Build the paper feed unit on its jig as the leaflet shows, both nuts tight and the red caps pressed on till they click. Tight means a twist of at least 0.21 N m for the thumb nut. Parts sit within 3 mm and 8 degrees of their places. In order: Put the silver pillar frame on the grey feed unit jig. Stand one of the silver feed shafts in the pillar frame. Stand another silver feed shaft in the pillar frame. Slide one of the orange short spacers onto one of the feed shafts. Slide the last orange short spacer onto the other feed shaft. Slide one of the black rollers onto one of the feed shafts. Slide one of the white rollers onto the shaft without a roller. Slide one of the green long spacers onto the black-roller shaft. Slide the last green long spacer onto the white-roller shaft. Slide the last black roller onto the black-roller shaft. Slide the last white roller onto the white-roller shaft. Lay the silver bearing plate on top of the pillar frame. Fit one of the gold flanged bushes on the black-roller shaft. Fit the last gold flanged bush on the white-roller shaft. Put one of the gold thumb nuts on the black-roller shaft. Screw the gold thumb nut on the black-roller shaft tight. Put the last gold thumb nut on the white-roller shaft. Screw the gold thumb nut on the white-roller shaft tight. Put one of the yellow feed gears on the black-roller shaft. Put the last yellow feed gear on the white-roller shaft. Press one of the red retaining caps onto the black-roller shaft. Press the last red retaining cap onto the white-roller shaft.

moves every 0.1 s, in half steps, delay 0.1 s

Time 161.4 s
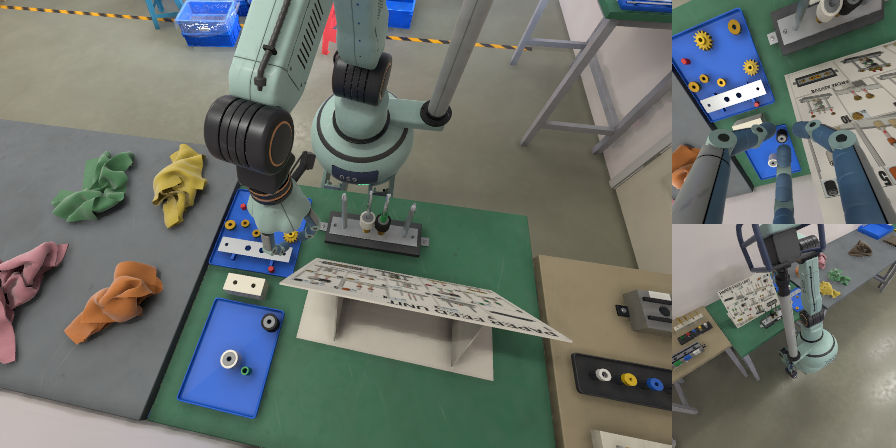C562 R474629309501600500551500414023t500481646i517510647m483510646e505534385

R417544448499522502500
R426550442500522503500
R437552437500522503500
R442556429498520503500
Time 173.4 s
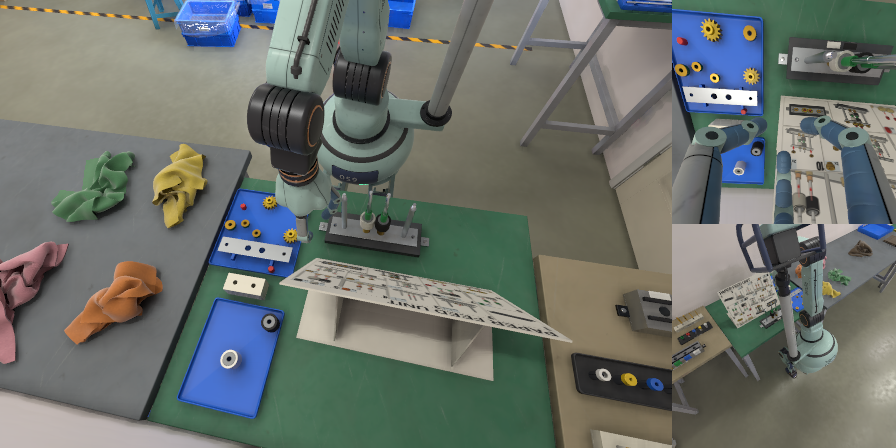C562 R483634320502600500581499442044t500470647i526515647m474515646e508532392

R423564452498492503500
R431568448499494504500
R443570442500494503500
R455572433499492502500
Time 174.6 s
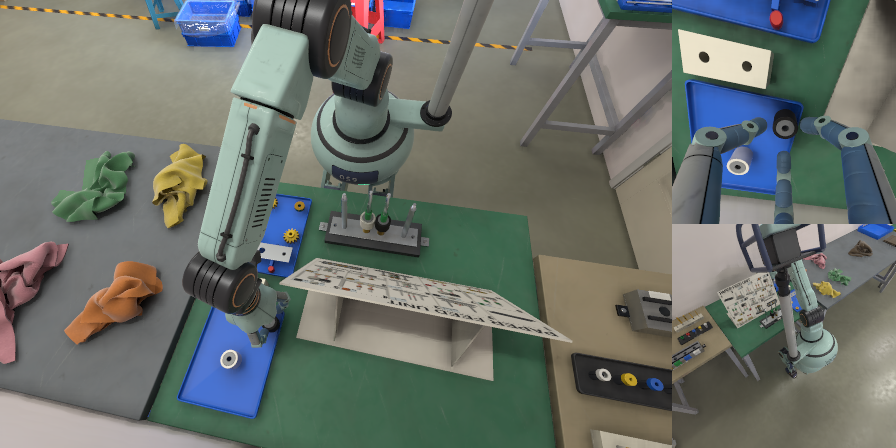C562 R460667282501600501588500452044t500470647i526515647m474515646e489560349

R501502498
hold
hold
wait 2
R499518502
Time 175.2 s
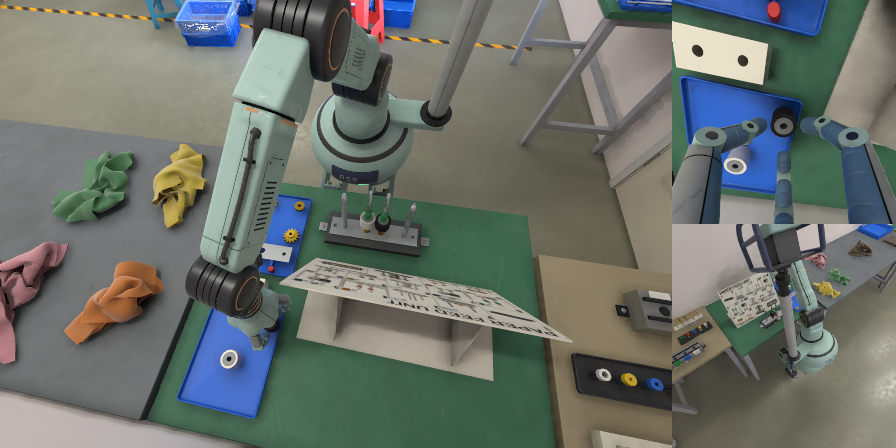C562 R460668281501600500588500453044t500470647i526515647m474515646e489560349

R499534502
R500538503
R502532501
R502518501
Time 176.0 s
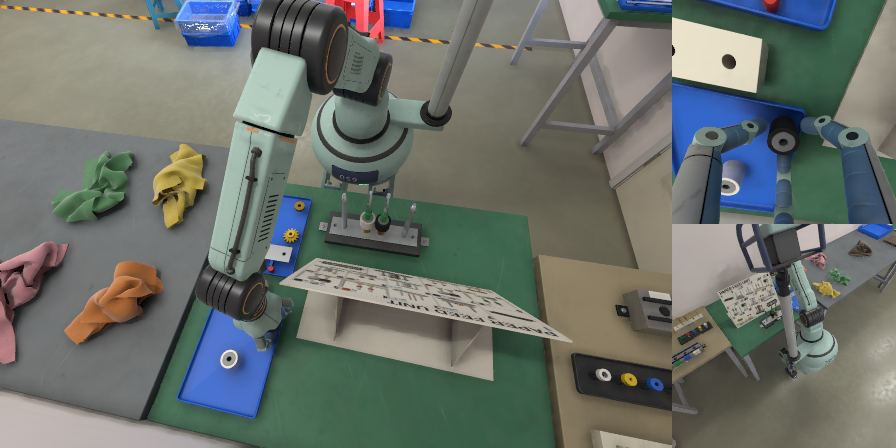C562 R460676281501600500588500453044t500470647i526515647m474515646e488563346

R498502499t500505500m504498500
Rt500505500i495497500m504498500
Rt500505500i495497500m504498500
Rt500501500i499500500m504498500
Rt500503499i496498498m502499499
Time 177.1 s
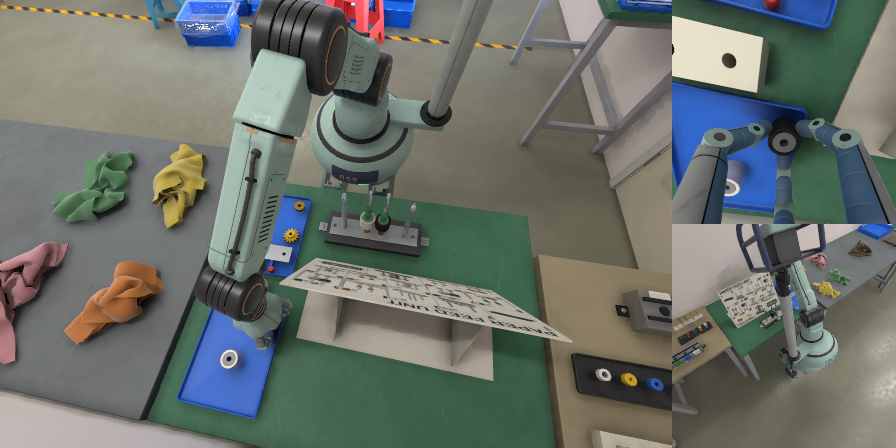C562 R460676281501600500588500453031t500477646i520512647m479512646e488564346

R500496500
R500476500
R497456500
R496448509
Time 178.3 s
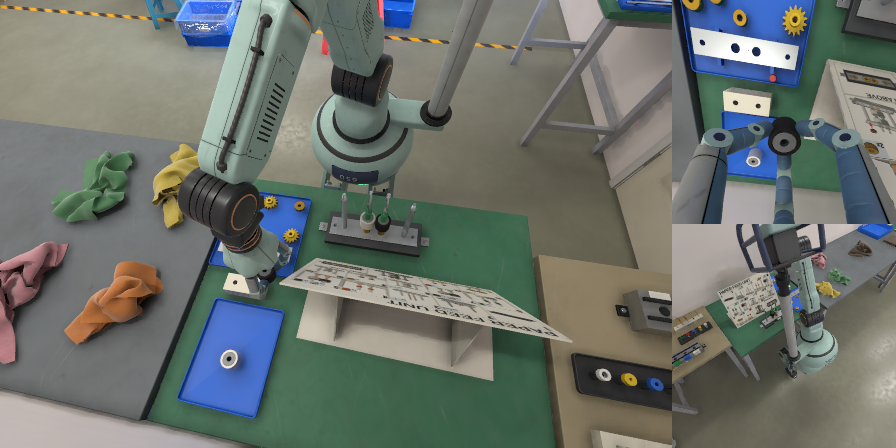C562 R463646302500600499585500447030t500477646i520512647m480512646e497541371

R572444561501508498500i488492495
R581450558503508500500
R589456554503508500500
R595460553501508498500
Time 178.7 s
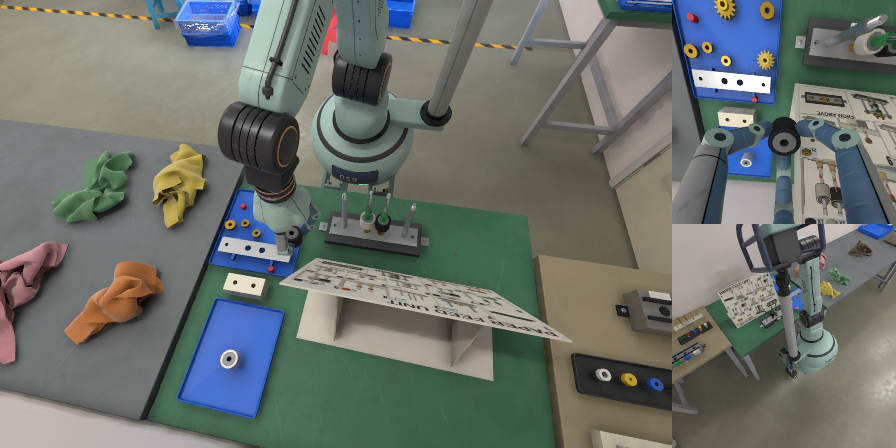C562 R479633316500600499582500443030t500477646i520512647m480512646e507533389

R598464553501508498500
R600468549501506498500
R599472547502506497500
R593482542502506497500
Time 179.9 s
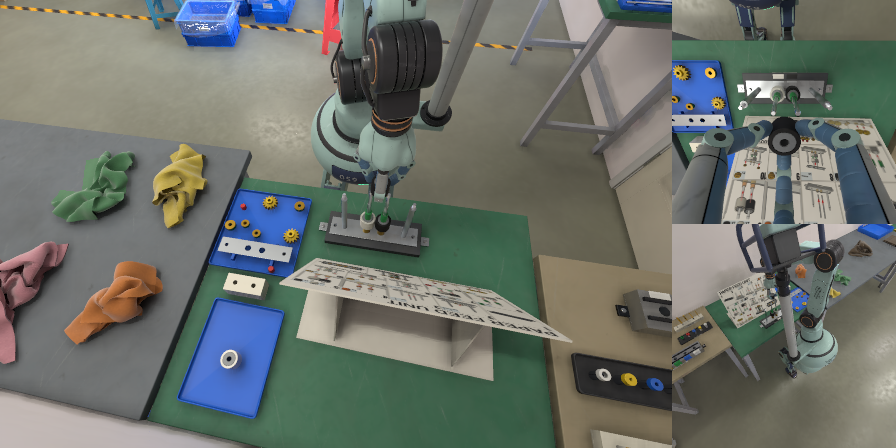C562 R519624335500600500577500436031t500477647i521511647m480512646e507530416

hold
hold
R510504503
R522508504
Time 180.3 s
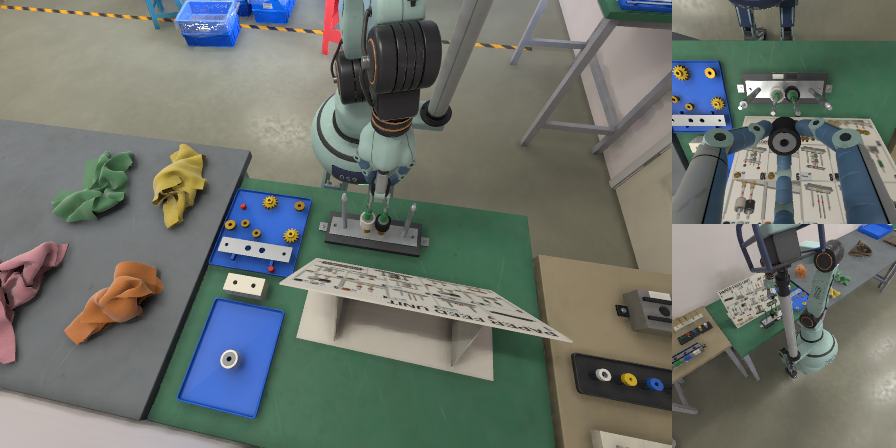C562 R519624335500600500577500436031t500477647i521511647m480512646e507530416

R522510504
R518512503
R512514504
R508514503
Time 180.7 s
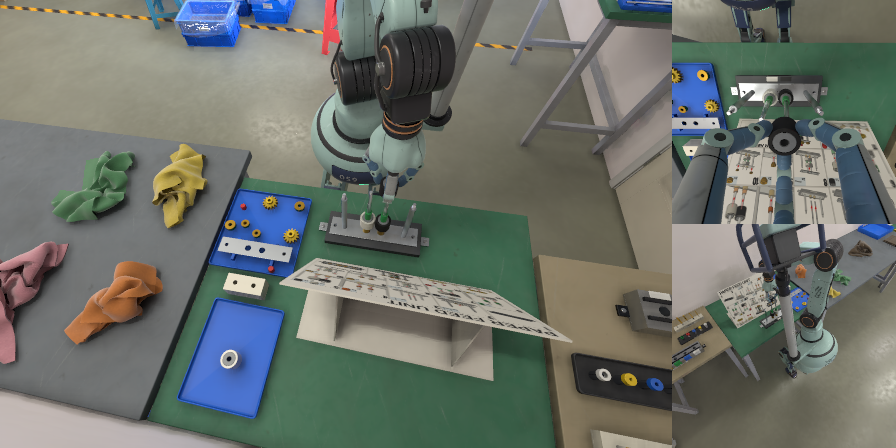C562 R524626336500600500577500436031t500477647i521511647m480512646e506530415

R503514502
R502516501
R502518501
R502520501
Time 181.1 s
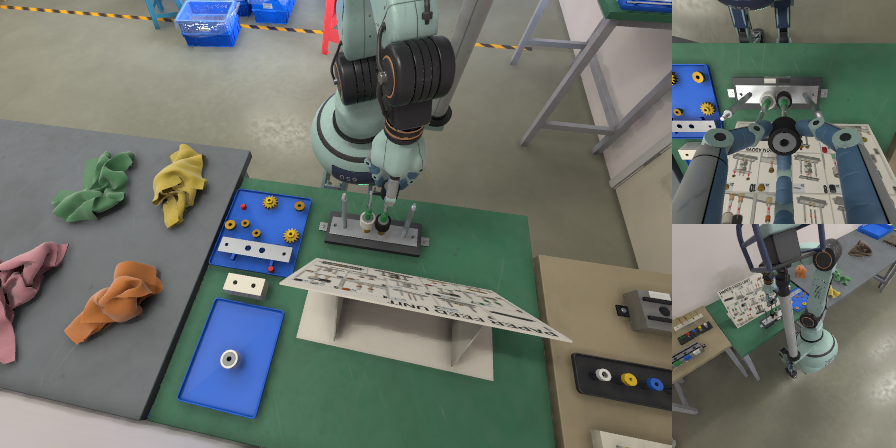C562 R524630337500600500577500436031t500477647i521511647m480512646e506530413

R500528500
R499538502
R499546502
R498548503
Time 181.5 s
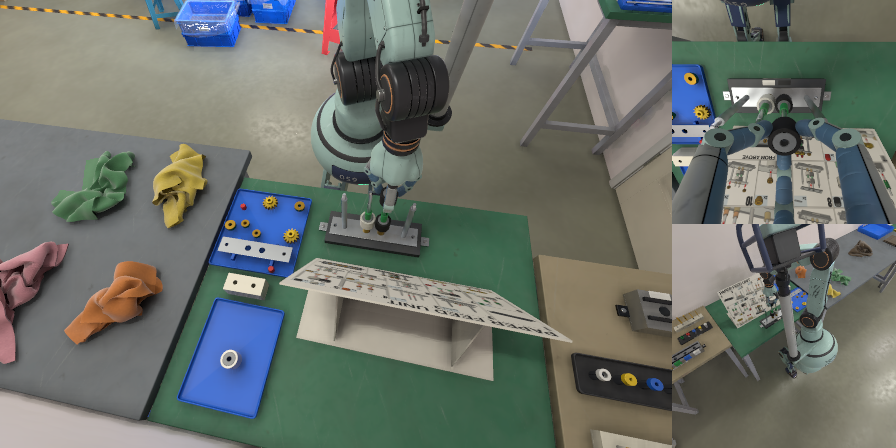C562 R524637337500600500577500436031t500477647i521511647m480512646e507530410

R499548502t500507497i490494496m508496497
R501544498t500508496i489494495m509495496
R500536497t500509497i487493495m510495496
R498524499t500507498i491495496m508496497
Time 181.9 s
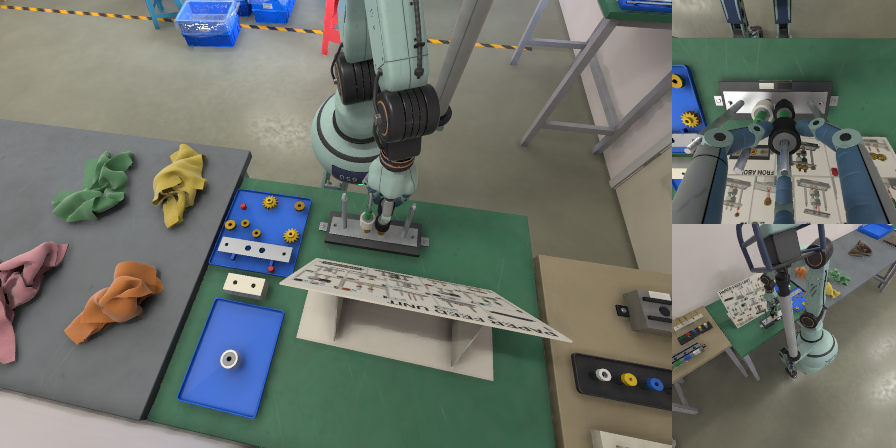C562 R524647337500600500577500436030t500477646i521512647m480512646e508530404

R500512500t500502500i497498499m503499499
R502502501t500499500i501500500m499501500
Rt500496500i503501500m497502500
R500500500t500495500i504502500m496502500
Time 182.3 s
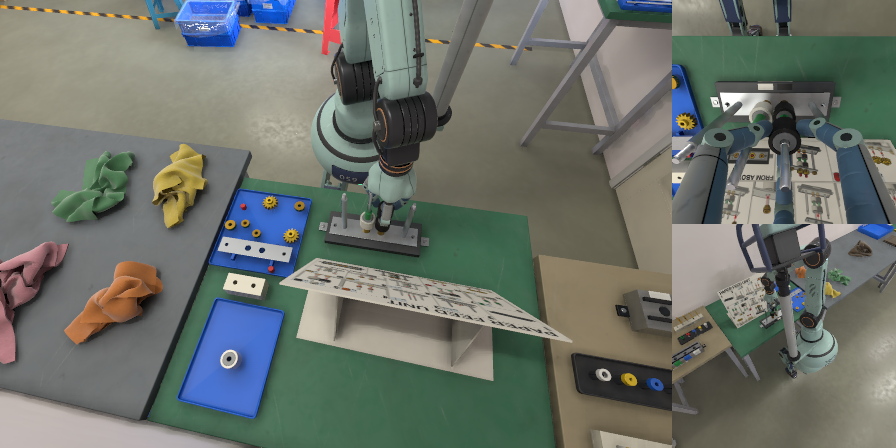C562 R524649337500600500577500436033t500476647i522512647m479513646e508530401

Rt500494500i505503500m495503500
Rt500496500i503502500m497501500
hold
hold
hold
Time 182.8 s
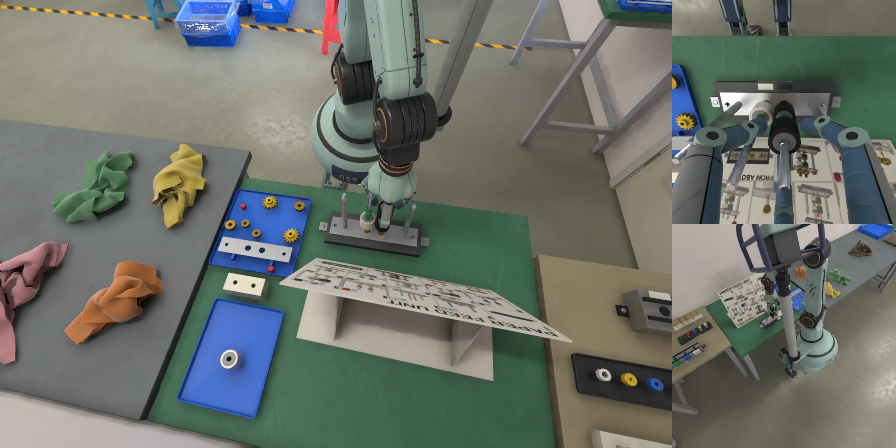C562 R524649337500600500577500436044t500470647i526515647m474515646e508530402

R502474501
R502448501
R502430501
R500426497
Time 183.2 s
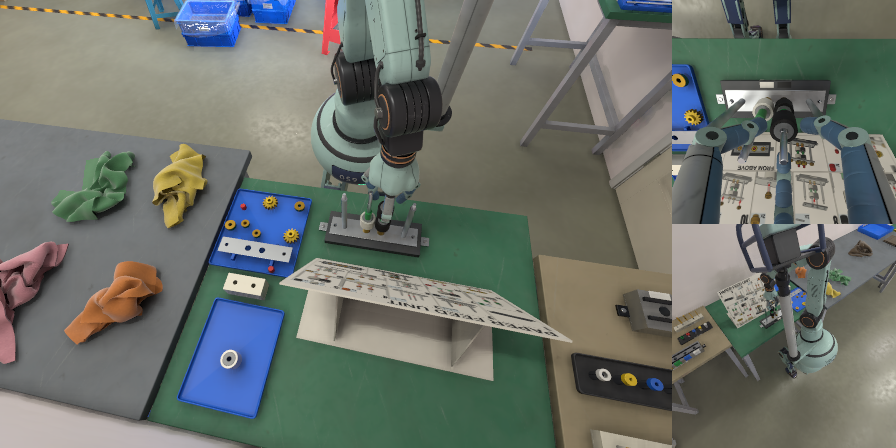C562 R525642337500600500577500436044t500470647i526515647m474515646e508530406

R491438491
R479456485
R452470468
R423478452
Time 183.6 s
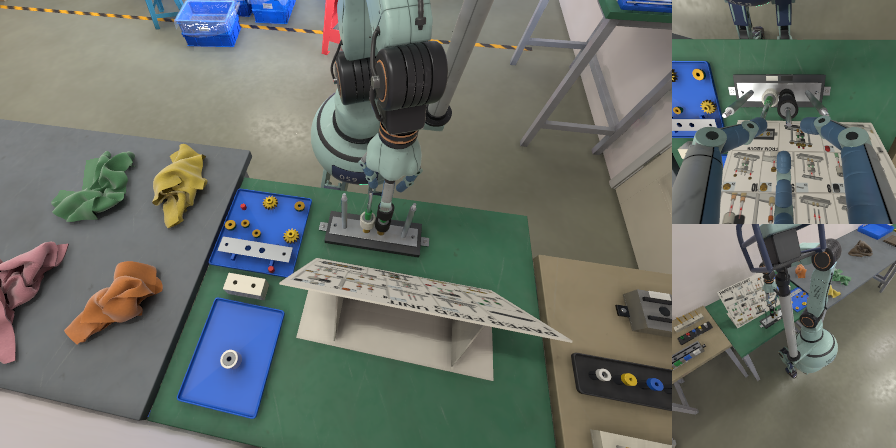C562 R521629335500600500577499436044t500470647i526515647m474515646e507530412

R406490450
R399502452
R397514455
R397524455
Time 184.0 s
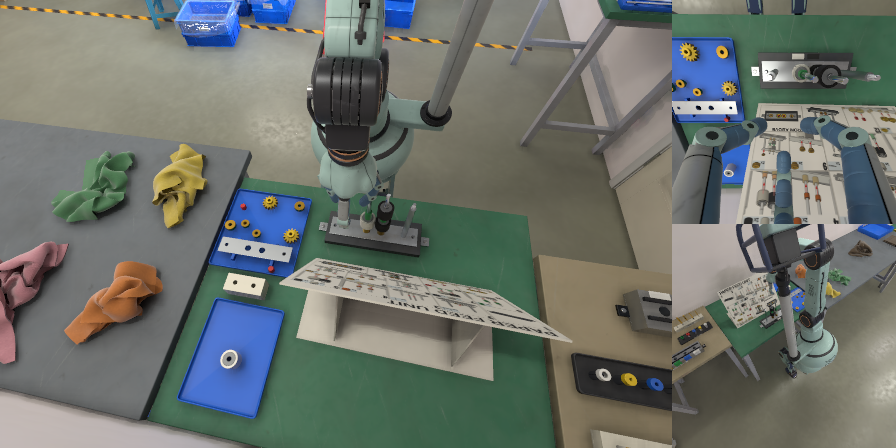C562 R501628324501600500577499436044t500470647i526515647m474515646e510530405

R396530453
R400534451
R410540448
R418548446
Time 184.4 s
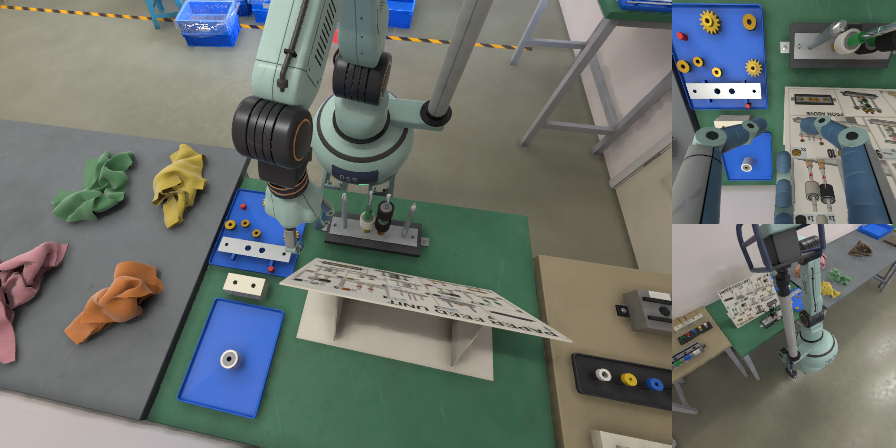C562 R479634314501600500577499436044t500470647i526515647m474515646e507533389

R423554442
R424560438
R426560432
R429560424
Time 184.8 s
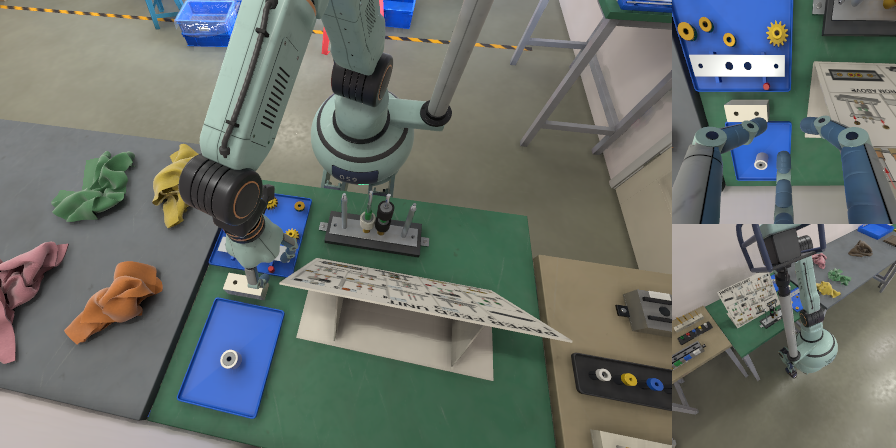C562 R463645301501600501577500436044t500470647i526515647m474515646e498541372

R438556421
R448552418
R455550416
R459552409
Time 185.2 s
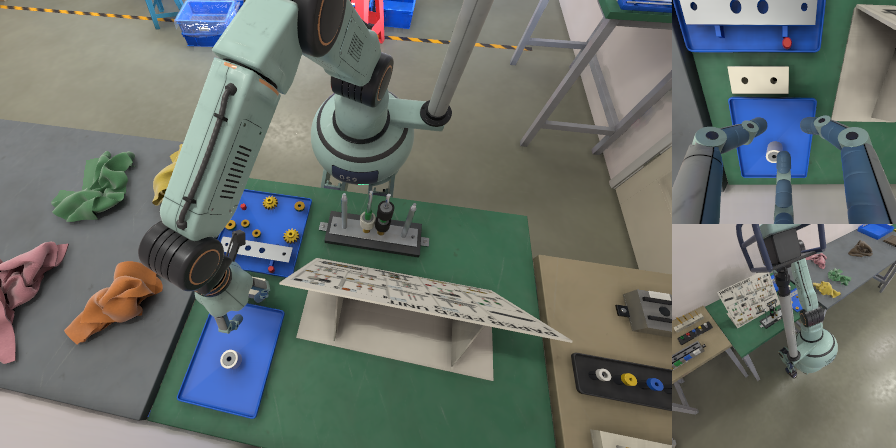C562 R449657284501600501577500436044t500470647i526515647m474515646e487555355

R469546409
R478536418
R487528439
R492520463
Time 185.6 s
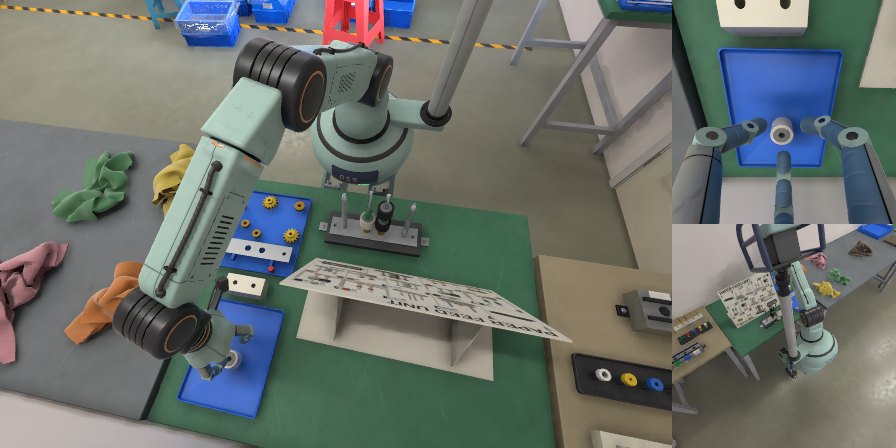C562 R443665266501600501577500436044t500470647i526515647m474515646e480574341

R497512480
R499508492
hold
hold
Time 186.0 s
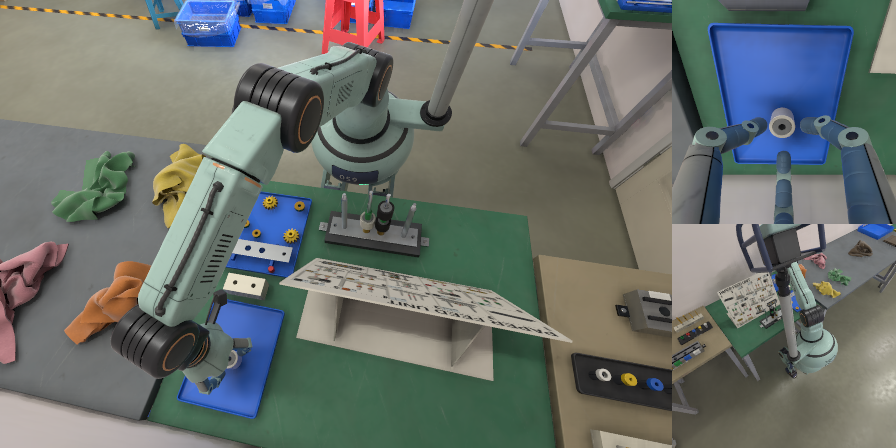C562 R442668263500600500577500436044t500470647i526515647m474515646e479581338

hold
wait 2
R498520499
R496538499
R497540498
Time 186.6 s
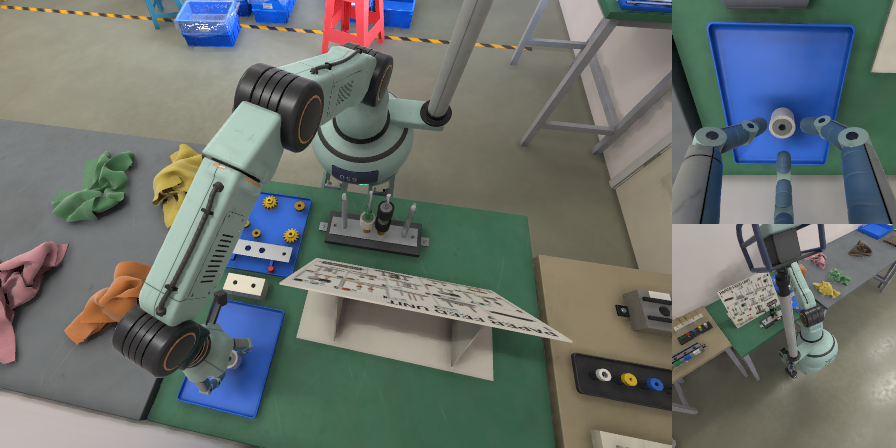C562 R442669263500600500577500436044t500470647i526515647m474515646e479582337

R498532499
R498518499
hold
R500500500
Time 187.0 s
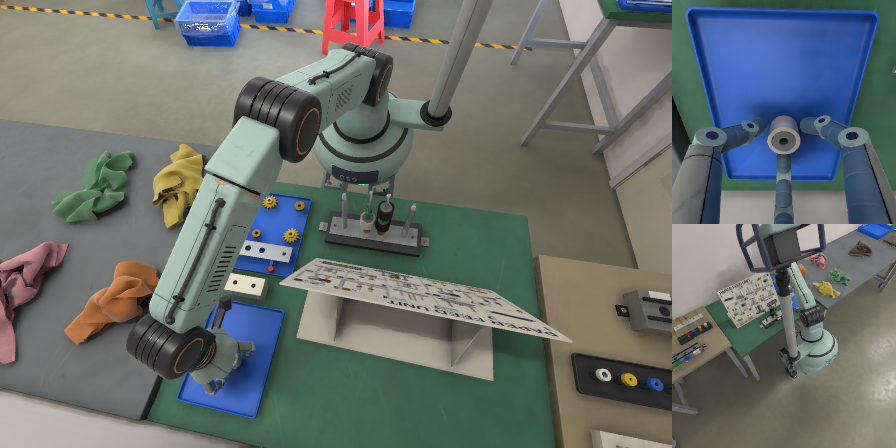C562 R441676262500600500577500436044t500470647i526515647m474515646e478585336

Rt500506500i495498500m504498501
hold
Ri495497500m504498500
Rt500506500i495497500m505497500
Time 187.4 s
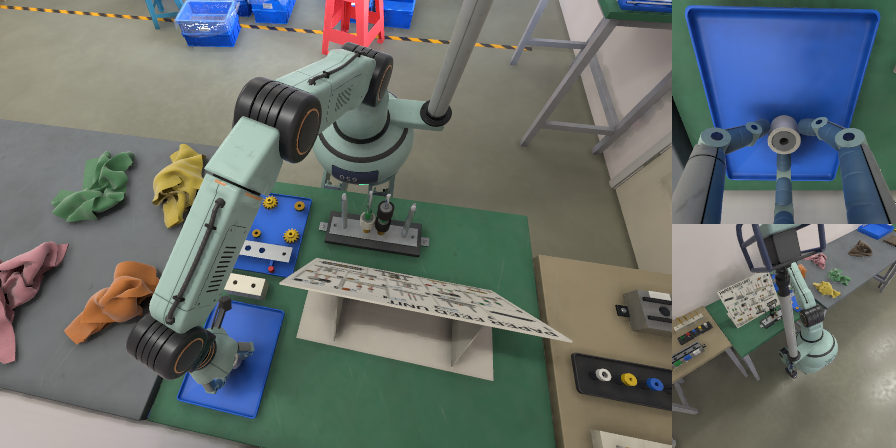C562 R441676262500600500577500436036t500475647i522513647m477513647e478585336

Rt500506500i495497500m505497500
Rt500500499i500500499m505497500
R500502500t500504498i495497498m504498498
Rt500507496i490494495m508495495
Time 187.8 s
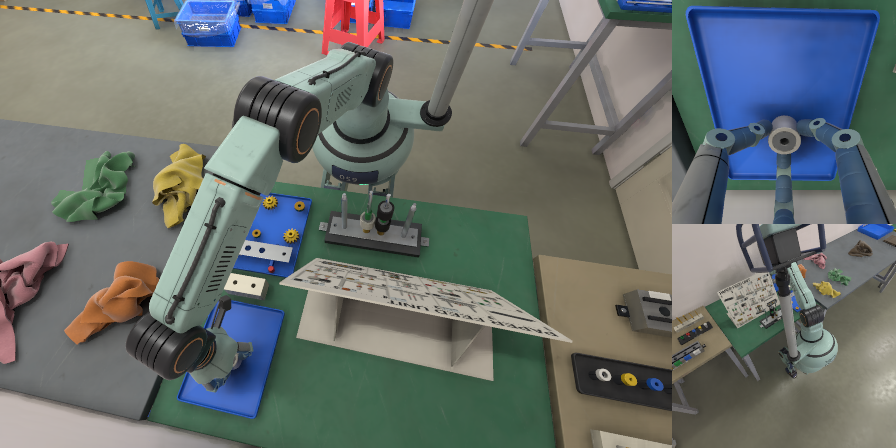C562 R441676262500600500577500436033t500476647i522513647m479512648e478585336

Rt500508497
hold
Ri491494496
Rm508496497
hold
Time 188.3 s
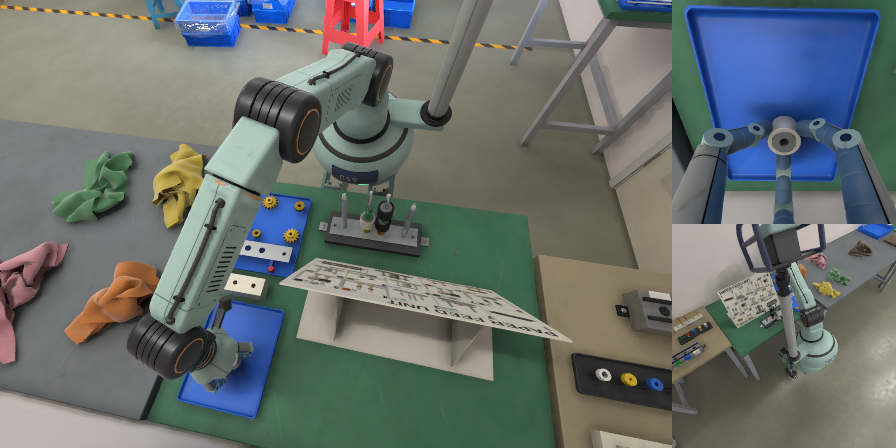C562 R441676262500600500577500436031t500477646i520512647m480511646e478585336

R500496500
R498478499
R499458502
R500452510
R506456522
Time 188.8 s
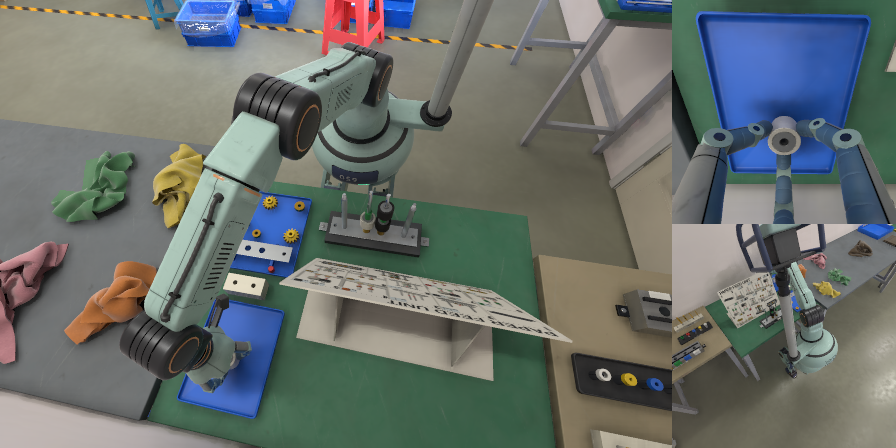C562 R441672262500600500577500436031t500477646i521512647m480511646e478583337

R520450541
R531442559
R536434573
R536434580t500508497i490493495m509495496
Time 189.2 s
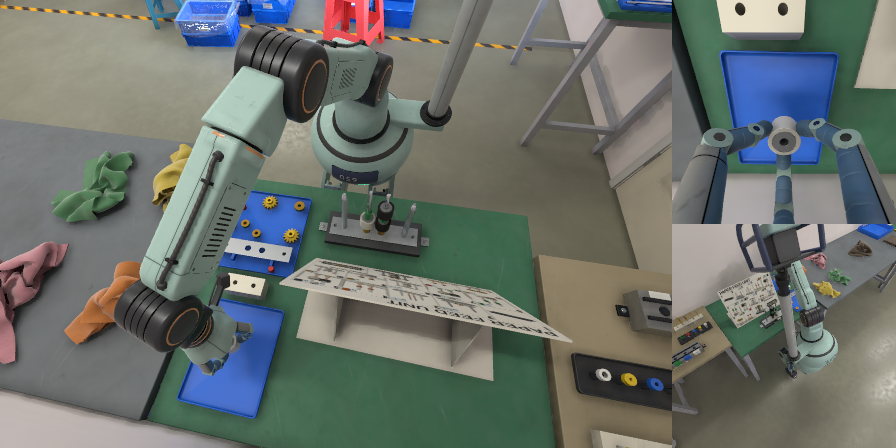C562 R445661271500600499577500436031t500477646i521512647m480511646e482569344

R537436583t500509497i489492495m510495496
R540436585i488492495m511494496
R551440583
R563448580
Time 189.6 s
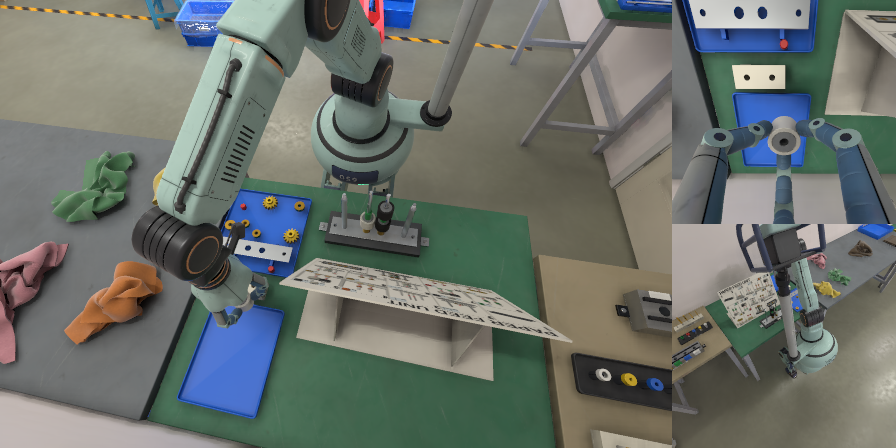C562 R453646289500600499577499436030t500477647i521512647m480511646e491550360

R571456576
R575464571
R582466571
R588468570
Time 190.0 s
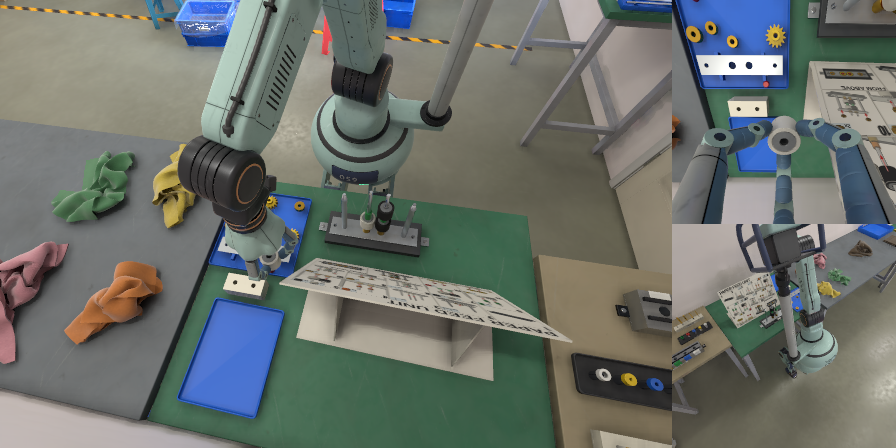C562 R468637305500600499577500436030t500477647i521512647m480511646e501538378

R591470568
R591470565
R593470566
R594472568
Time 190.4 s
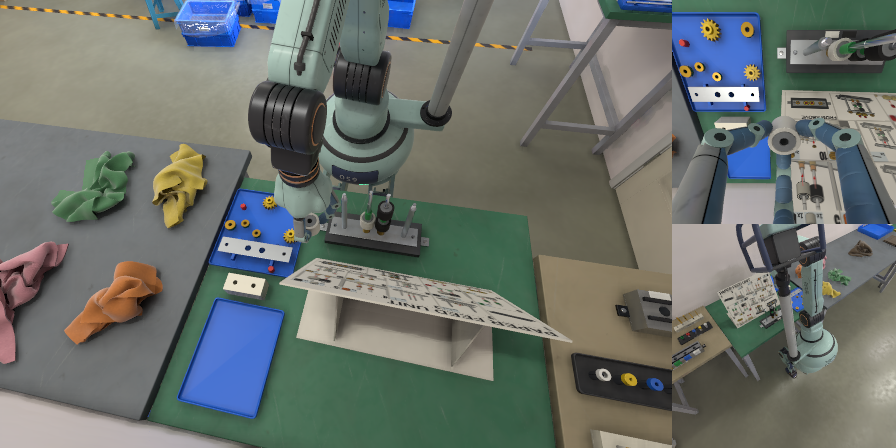C562 R488630320499600499577500436030t500477647i521512647m480511646e510531397

R585474561
R573476550
R552486535
R534496522
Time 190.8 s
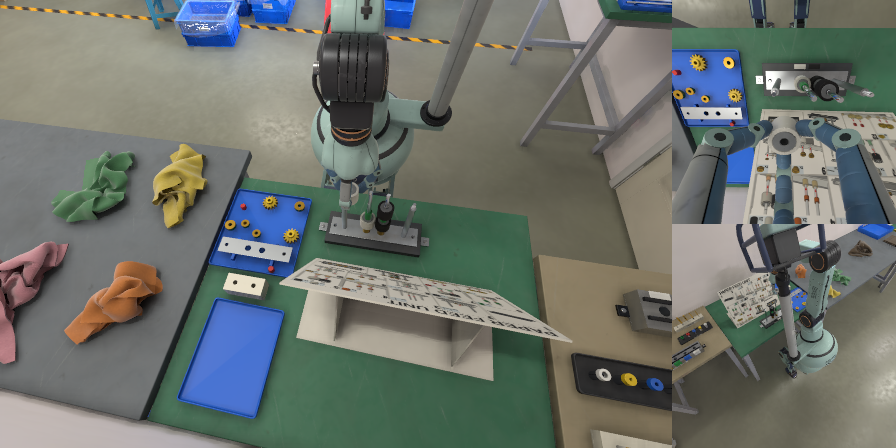C562 R506624333499600499577500436030t500477647i521512647m480511646e511530414

R516500509
R506500502t500507498i491495497m507497497
R502500501
Ri491495496
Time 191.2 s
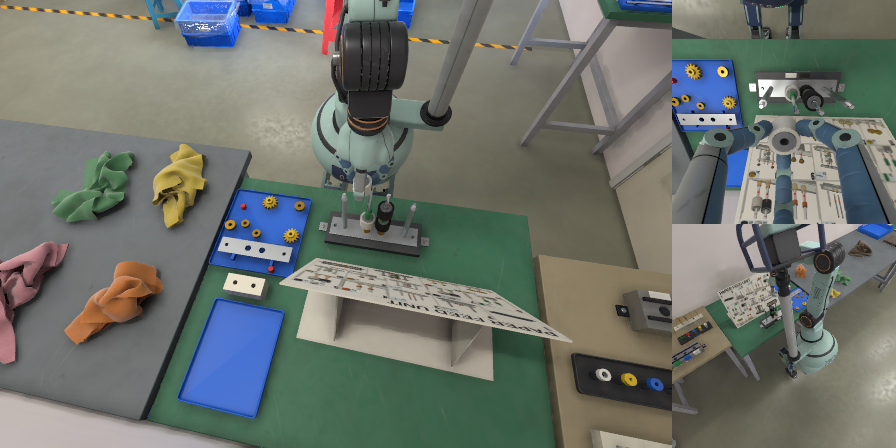C562 R510624336500600500577500436030t500477647i521512647m480511646e509530417

Ri491494496m507496497
hold
hold
R509502504
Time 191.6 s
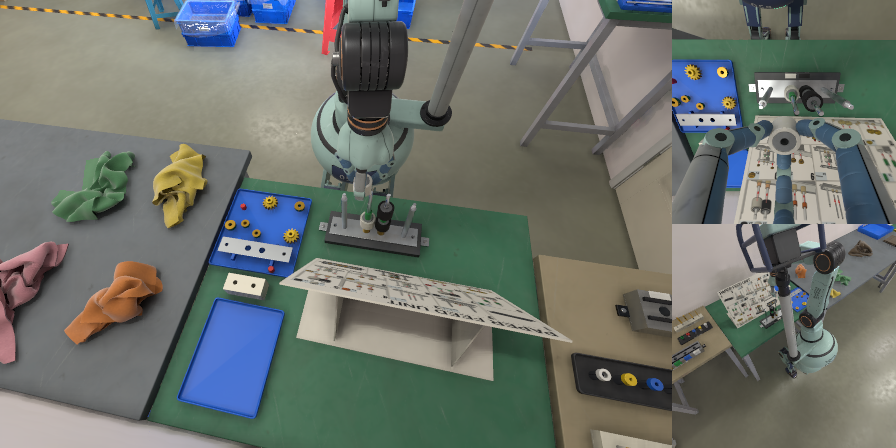C562 R510624336500600500577500436031t500477647i521512647m480512647e510530417

R520506510
R522508511
R516512509
R512514504
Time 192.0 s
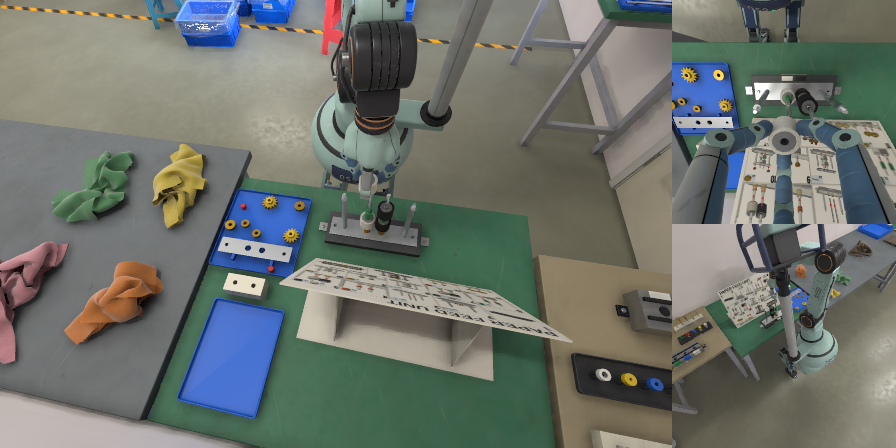C562 R514625338500600500577500436031t500477647i521512647m480511647e508530418

R509514501
R504514501
R500514500
R498518499
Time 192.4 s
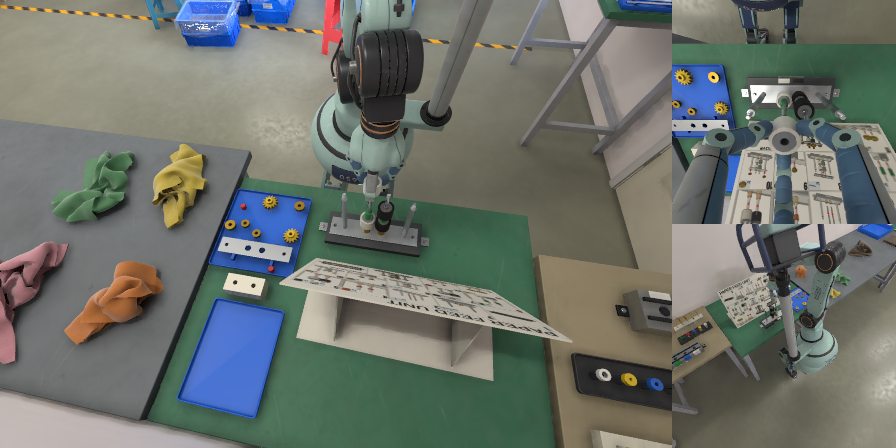C562 R515628339500600500577500436031t500477647i521512647m480511647e508530417

R498520499
R500528497
R501536498
R503542500
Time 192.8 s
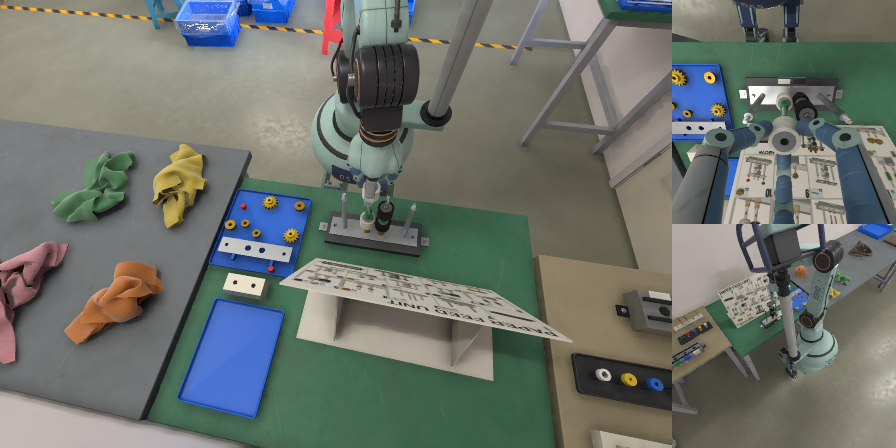C562 R515633338500600500577500436031t500477647i521512647m480511647e508530415

R502542501i490494496m508496497
R499536502t500508497i489494495m509495496
R496528502t500506497i491495496m507496497
R497516500t500502499i497498499m502499499
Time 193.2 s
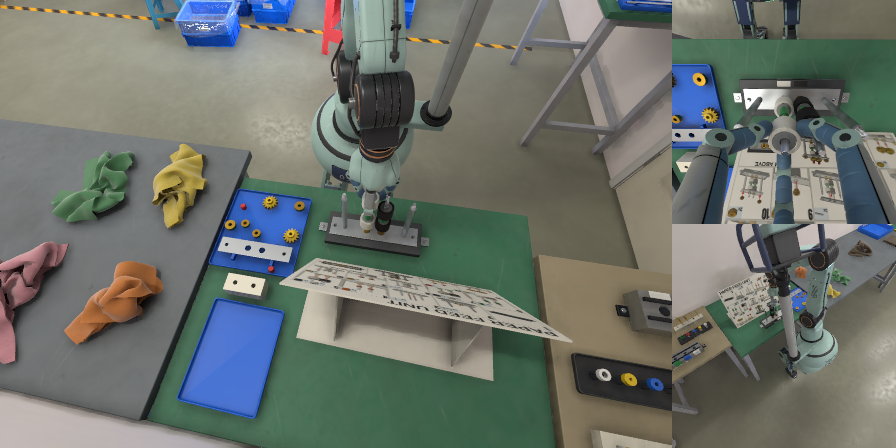C562 R515642338500600500577500436031t500477647i521512647m480511647e509530409

Rt500499500i501500500m499501500
Rt500497500i503501500m497502500
Rt500495500i505502500m496503500
Rt500493500i505503500m495503500
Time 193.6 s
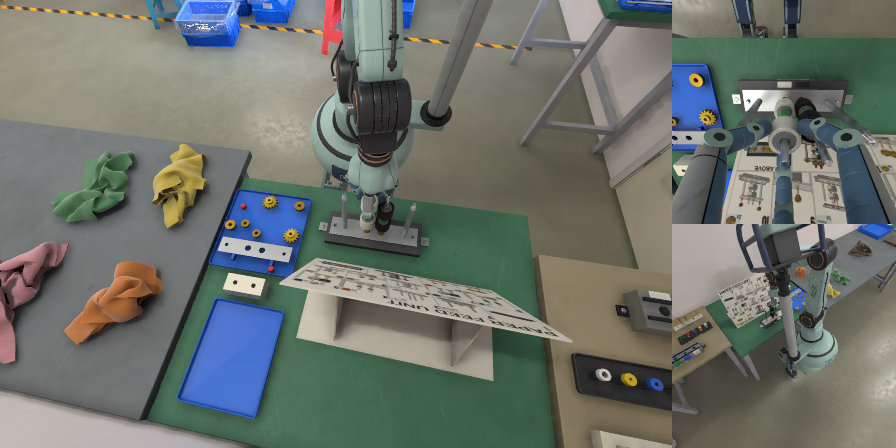C562 R515644338500600500577500436034t500475647i522513647m478512647e509530408

Rt500496500i503502500m497502500
hold
hold
hold
R500478500
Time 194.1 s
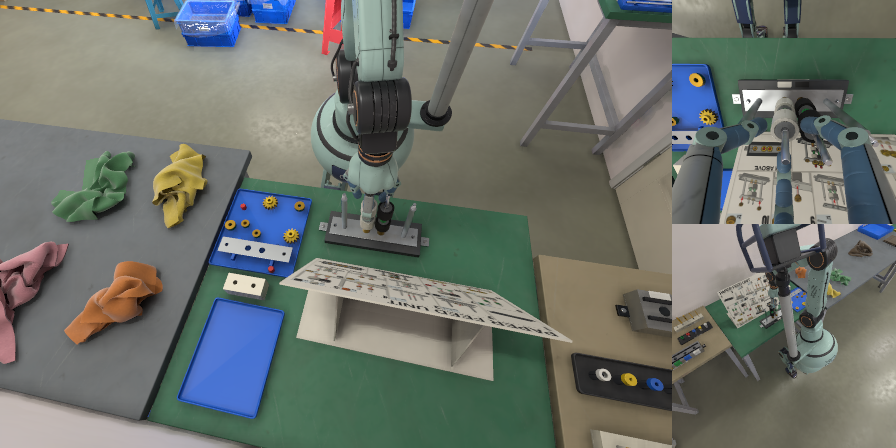C562 R515644338500600500577500436044t500470647i526515647m474515647e509530408

R500454500
R500446500
R494450501t500495500i504503500m495503500
R480458500t500488500i510506500m489506500
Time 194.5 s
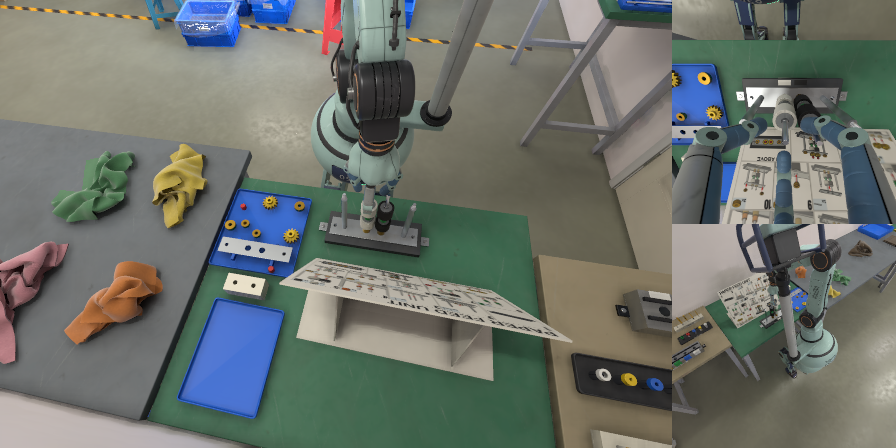C562 R515636338500600500577500436044t500470647i526515647m474515647e508530413

R459470502
R430480501
R408486498
R397496495
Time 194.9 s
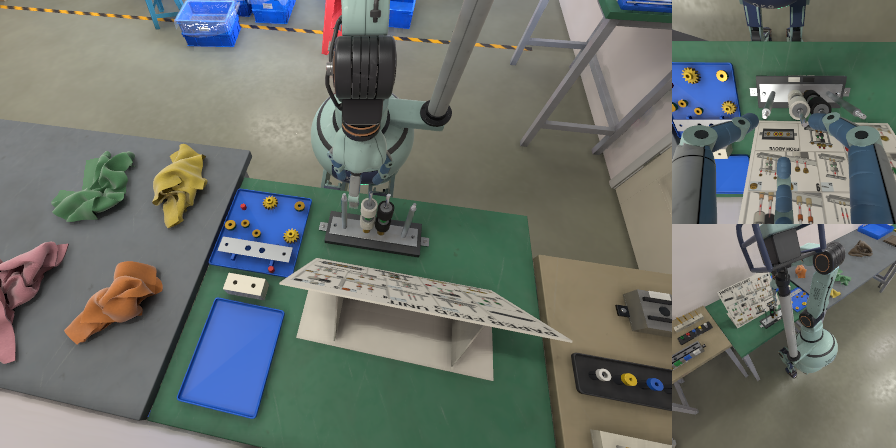C562 R506629339501600500577499436066t500458647i535520647m464520647e511530418

R397508493
R400528485
R408548481
R417562475
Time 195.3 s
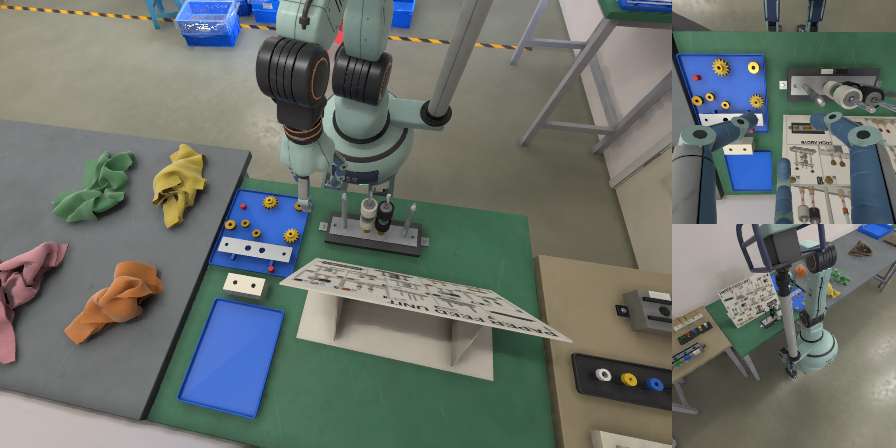C562 R484631337501600500577499436068t500458647i536521647m463521647e515530408

R424570475
R433578477
R439580478
R436578483
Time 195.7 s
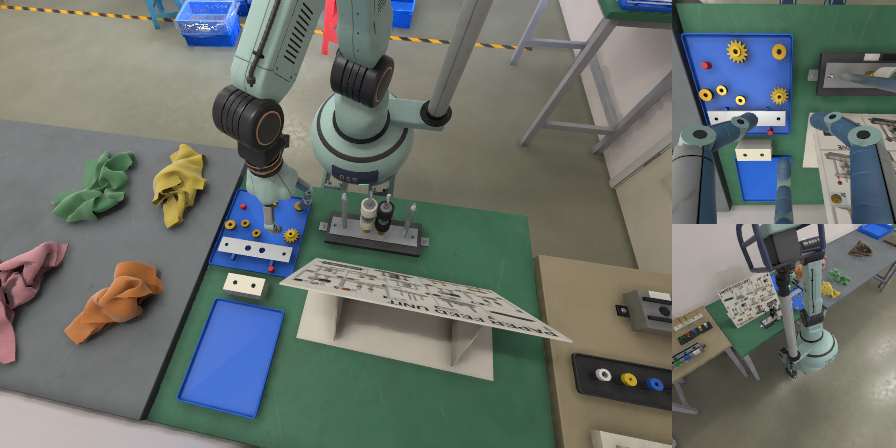C562 R467645332501600500577499436068t500458647i536521647m463521647e506533391

R429574486
R429560489
R439546493
R456532496
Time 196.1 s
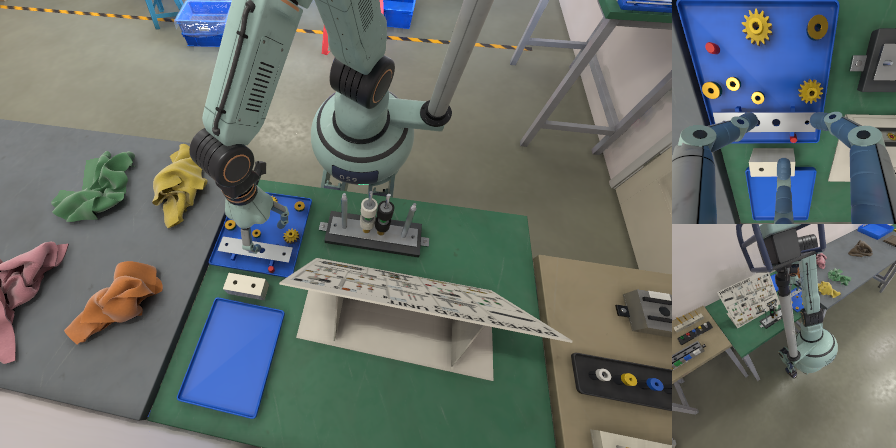C562 R453660329501600500577499436068t500458647i536521647m463521647e495539377

R475518497
R490510497
R497506498
R498504499
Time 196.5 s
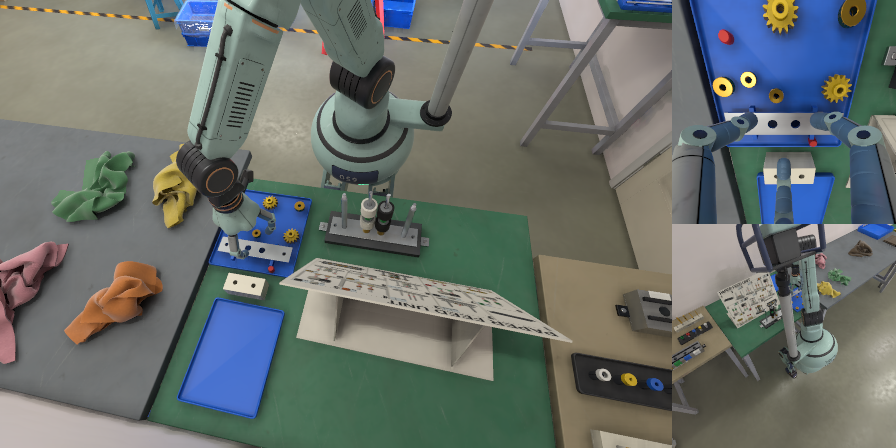C562 R446665328501600500577500436068t500458647i536521647m463521647e490542373

hold
hold
hold
hold
R501516498
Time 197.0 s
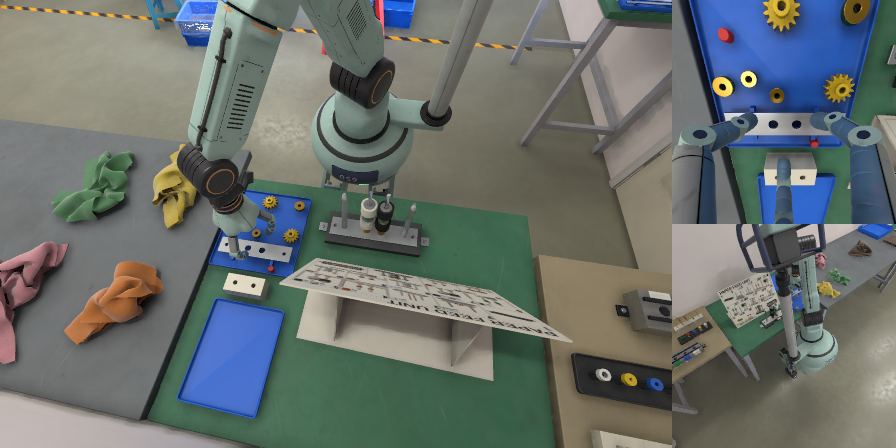C562 R446665328500600500577500436068t500458647i536521647m463521647e489542373

R501532498
R501540498
R501542498
R502536501
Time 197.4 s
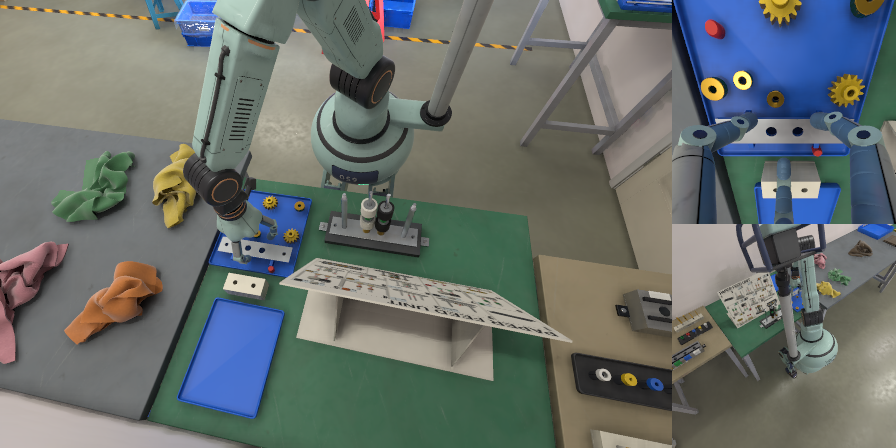C562 R446672328500600500577500436068t500458647i536521647m463521647e487545370

R500528503
R500514503
R500506500
hold
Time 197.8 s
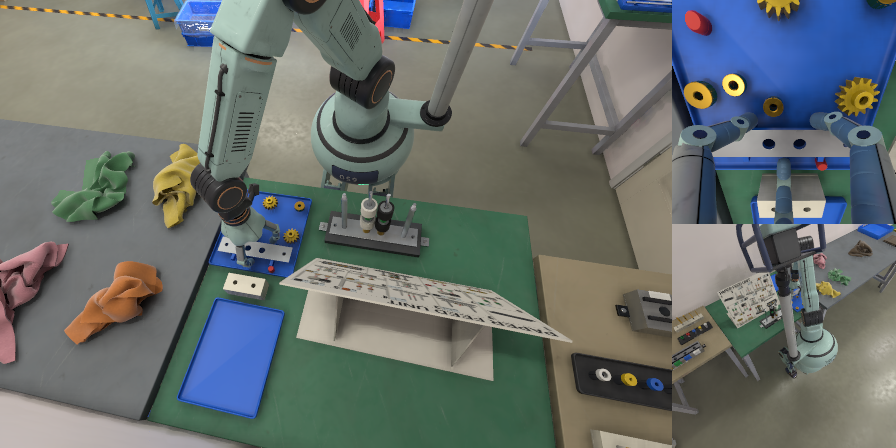C562 R446677328500600500577500436068t500458647i536521647m463521647e485547367

Rt500506500i495497500m505498500
R500500500
Rm505497500
Rt500506500i494497500m505497500
Rt500506500i494497500m505497500
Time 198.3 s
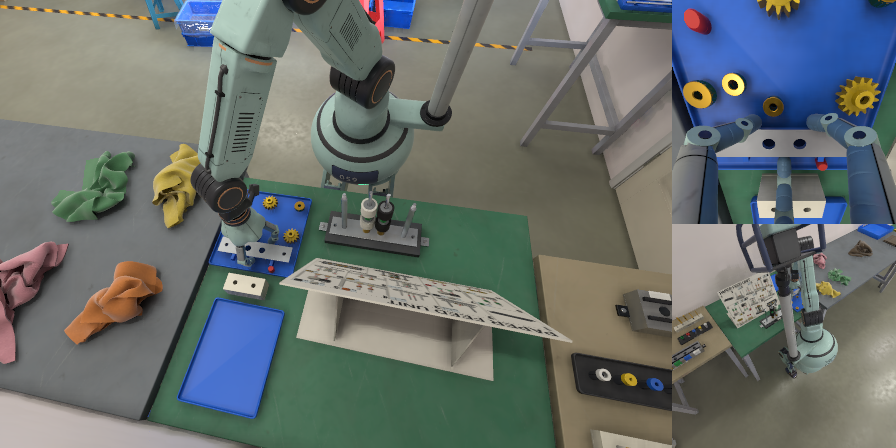C562 R446677328500600500577500436058t500463647i532519647m467519647e485547367

Rt500503500m501500500
Rt500499499i494497499
Ri493497499
Ri493497499
